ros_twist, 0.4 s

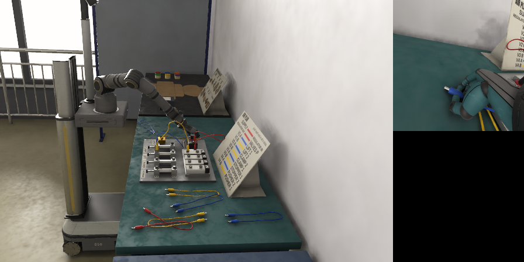R 604 -92 -3, 28 36 -89, 79 -62 0, 1, tips 15 28 89, 16 46 91, 5 36 60. Base. Camera 387 -1957 832, 11 92 -39, 99 -10 6

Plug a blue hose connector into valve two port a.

twist: {linear: {x: 0.000, y: 0.001, z: -0.001}, angular: {x: 0.00, y: 0.00, z: 0.00}}
gripper: {position: 0.000}
thumb: {thumb_x: 0.001, thumb_y: -0.002, thumb_z: 0.002}
index: {index_x: -0.001, index_y: 0.002, index_z: 0.003}
middle: {middle_x: 0.000, middle_y: 0.000, middle_z: -0.007}
cmd_vel: {linear: {x: 0.000, y: 0.000}, angular: {z: 0.000}}
